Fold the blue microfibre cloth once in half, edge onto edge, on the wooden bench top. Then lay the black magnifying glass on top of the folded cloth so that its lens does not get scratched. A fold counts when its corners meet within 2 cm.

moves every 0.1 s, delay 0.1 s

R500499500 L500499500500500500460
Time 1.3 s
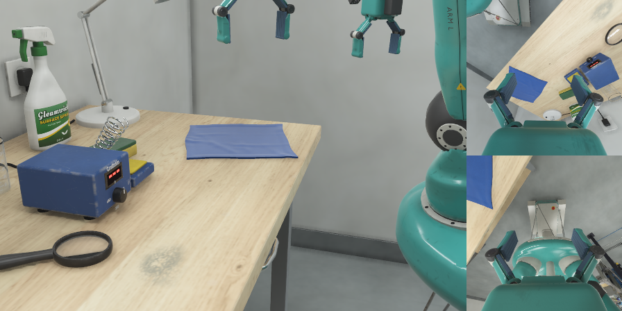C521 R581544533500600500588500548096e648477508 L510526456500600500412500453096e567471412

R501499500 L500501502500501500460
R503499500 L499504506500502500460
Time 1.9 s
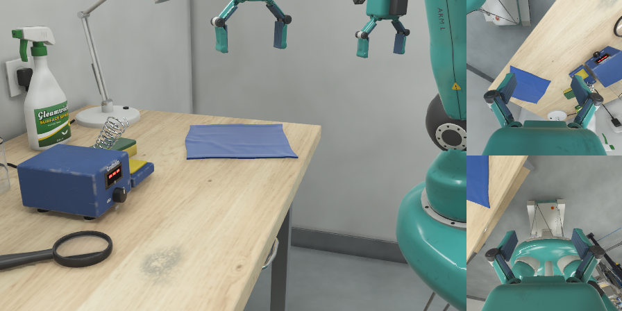C521 R585544533500600500588500548096e651476508 L509532464500600500409500458095e563471415

R514499502 L495534545501510500460
R515499501 L495535546501510500460
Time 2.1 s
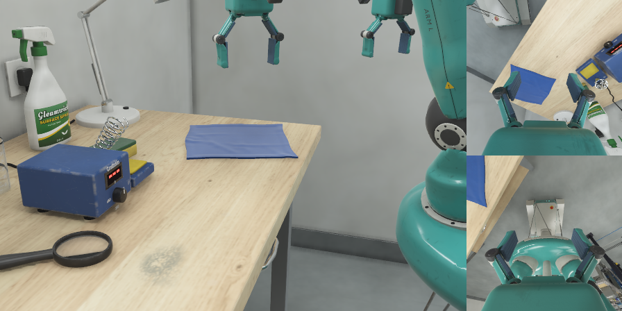C521 R588544533500600500588500548096e653475508 L508539473500600499406500465077e558472420

R515499501 L495535546501510501460
R515498501 L495534546501511501472
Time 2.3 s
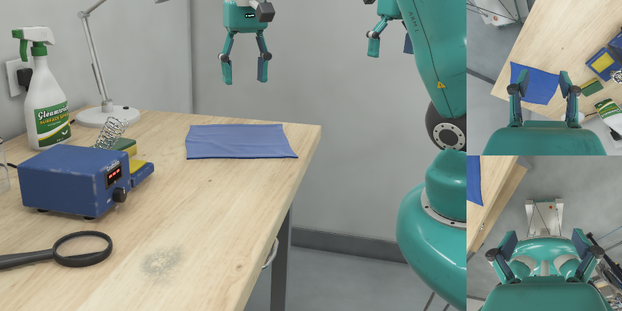C521 R591544534500600500588500548096e656475508 L507547483501600499404500472048e552474427

R515499501 L495534546501511500500
R515499501 L495534546501510500500
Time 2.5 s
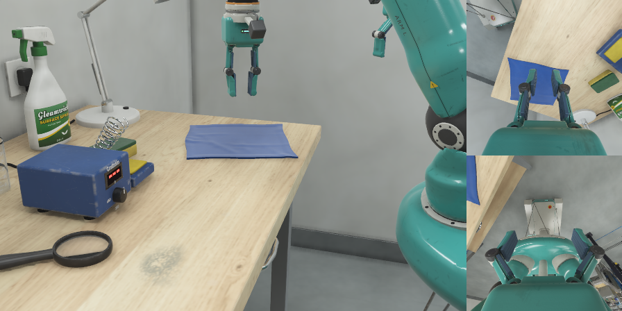C521 R594544534500600500588500548096e659474507 L506555493500600499402500480027e547477435

R514499501 L496532541501509500500
R513498501 L497526535501508501500
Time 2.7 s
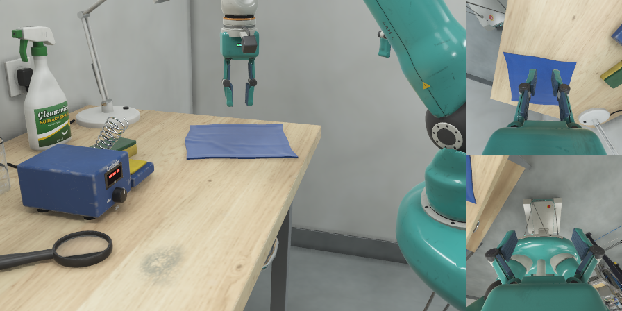C521 R597544534500600500588500548096e662473507 L505562503501600499401500487028e543481444

R511498500 L497518526501506501500
R508499499 L498511516
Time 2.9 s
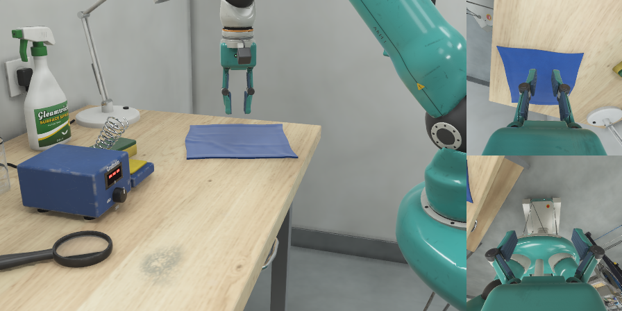C521 R600544535500600500588500548096e664473507 L504568510500600499400500493028e540485451

R504499499 L499505508501502500500
hold
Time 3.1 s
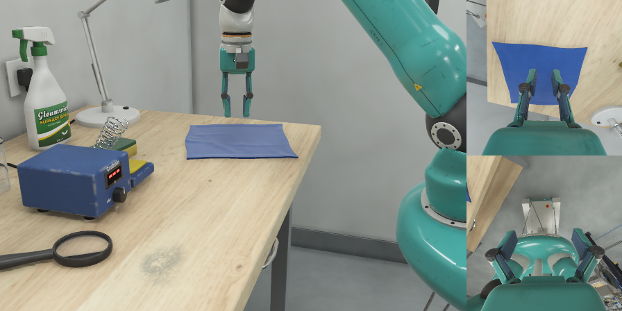C521 R601544535500600500588500548096e666472506 L504570513500600500400500494027e538487455

hold
hold
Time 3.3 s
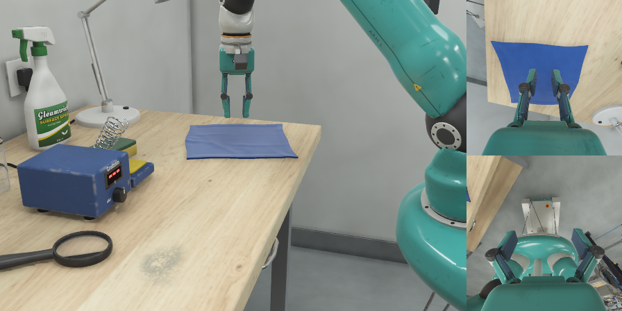C521 R601544535500600500588500548096e666472506 L504570513500600500400500495028e538487455

L500499499
hold
L500498499
R501498499
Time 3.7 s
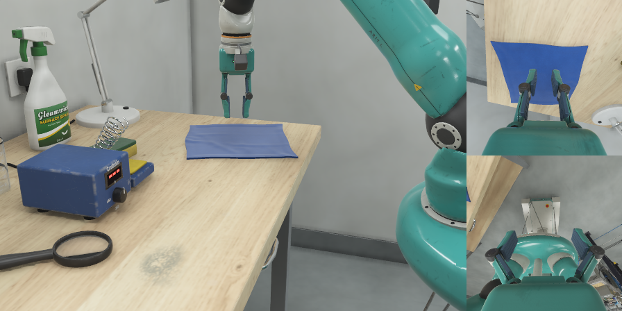C521 R601544535500600500588500548096e666472506 L503570513500600500400500495027e538487455

L500498499
hold
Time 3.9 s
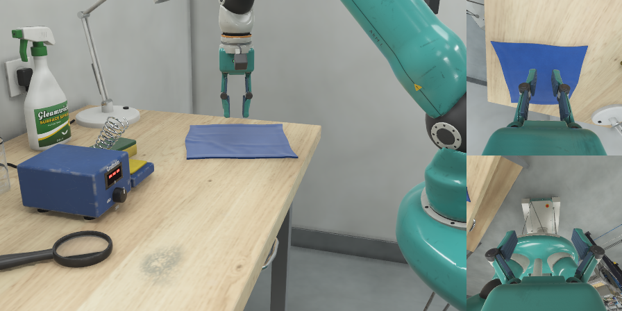C521 R601544535500600500588500548096e666472506 L503570513500600500400500495028e538487455

hold
L499499500
L495501503
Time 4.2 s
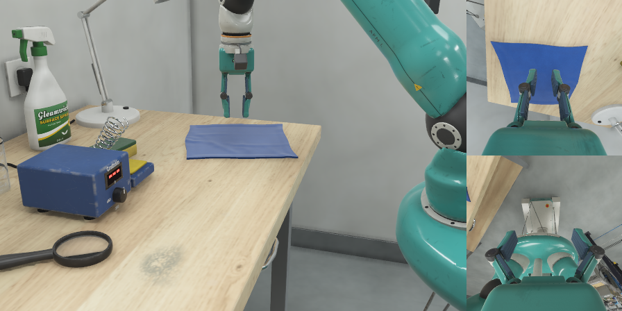C521 R601544535500600500588500548096e666472506 L503570513500600500400500495028e538487455

L490504508
L479509517
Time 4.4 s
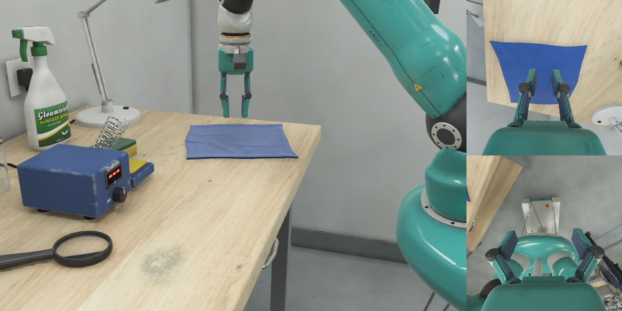C521 R601544535500600500588500548096e666472506 L502570514500600500400500495027e538488456

L469514524
L463518529
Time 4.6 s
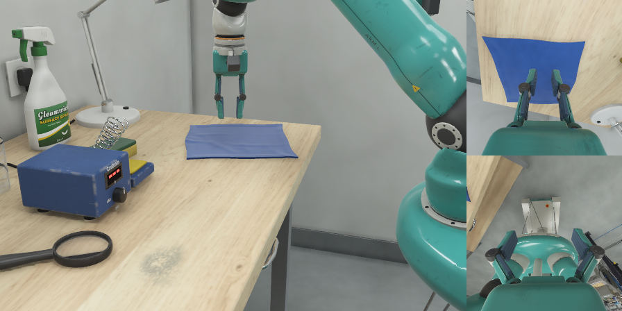C521 R601544534500600500588500548096e666472506 L498572517500600500400500495027e535492459

L462519531
L468521525
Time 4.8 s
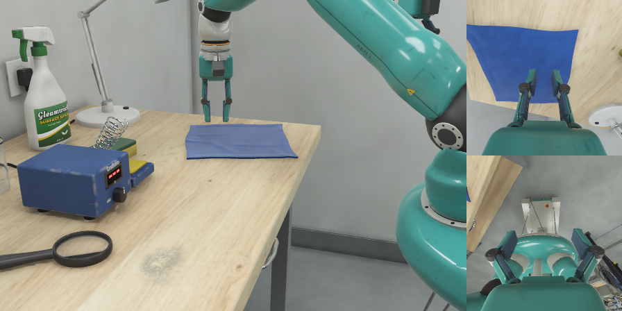C521 R601544535500600500588500548096e666472506 L490576523501600500400501495028e531500467

L477522518
R500498499 L486520511
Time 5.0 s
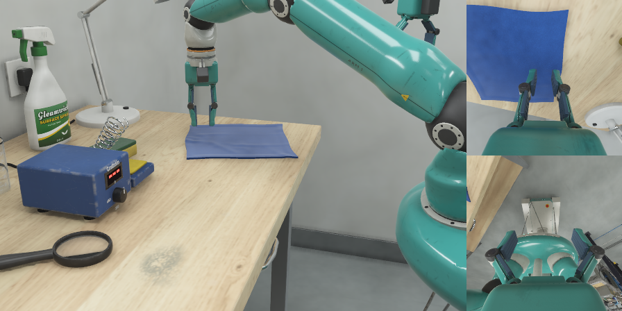C521 R601544535500600500588500548096e666472506 L483581529501600500400501495027e528512474

L492517506
L497514502
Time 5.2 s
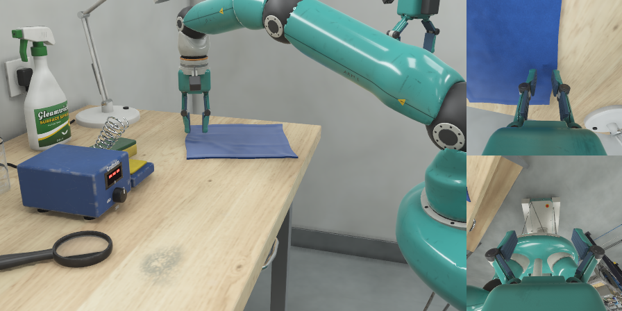C521 R601544535500600500588500548096e666472506 L480586531501600500400501495027e526519478

L500511500
L500505499
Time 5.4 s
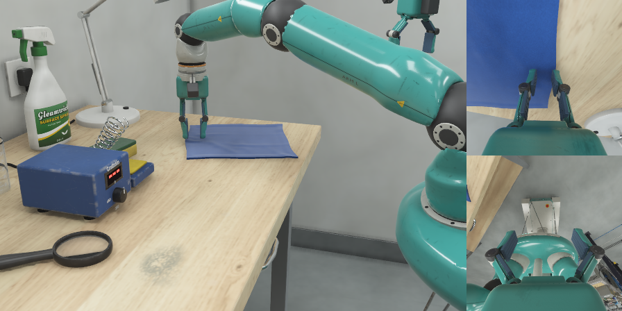C521 R601544535500600500588500548096e666472506 L479589532501600500400501495027e526522478

hold
L500500500
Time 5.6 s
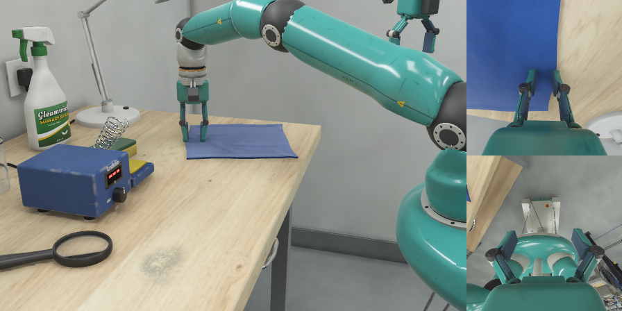C521 R601544535500600500588500548096e666472506 L479591532500600500400500495027e526522478

hold
L501500500500500500490
L505500500500500500490
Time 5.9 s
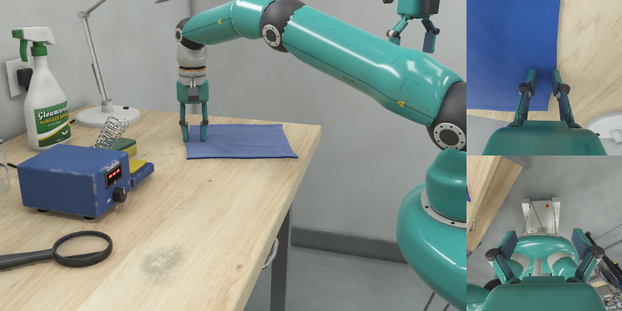C521 R601544535500600500588500548096e666472506 L479591532500600500400500495027e526522478

L508501500500500500490
L508501500500500500490
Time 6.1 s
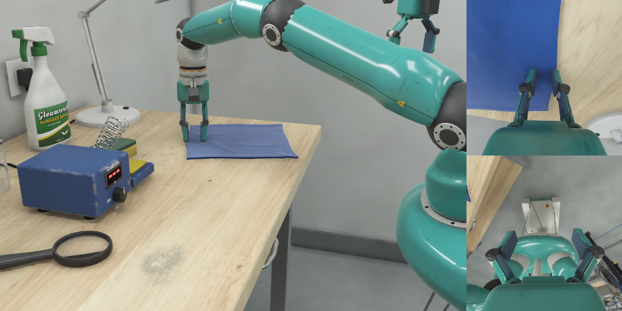C521 R601544535500600500588500548096e666472506 L479591532500600500400500495025e526521478

L505501500500500500491
R500499500 L503501500500500500491
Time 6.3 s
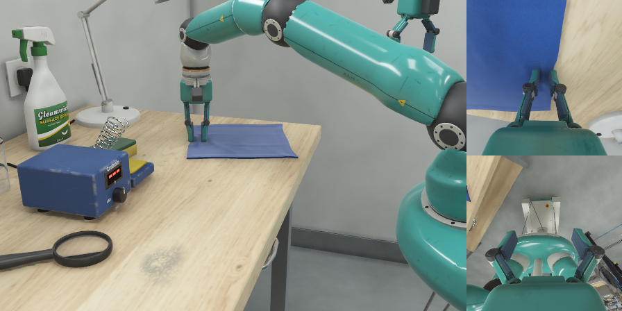C521 R601544535500600500588500548096e666472506 L481591532500600500400500495017e526519478

L502500499500500500493
L503495499
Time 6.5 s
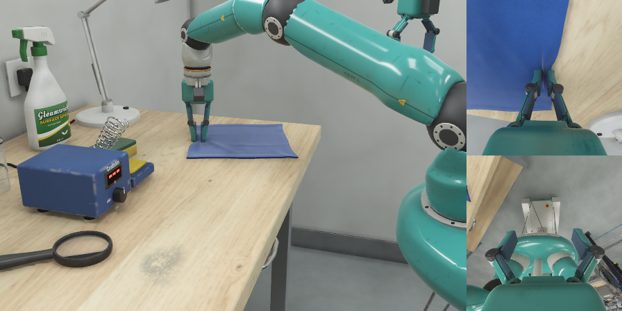C521 R601544535500600500588500548096e666472506 L481591532500600500400500495007e526519477

L506491499
L514488500
